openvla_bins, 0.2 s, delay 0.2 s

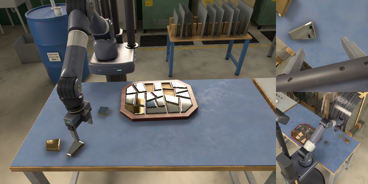R -228 158 840, 5 77 63, 38 -60 70, 88. Base. Camera 722, -5 -78 -63

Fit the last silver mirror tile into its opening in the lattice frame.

116 142 129 129 133 134 204 128 128 128
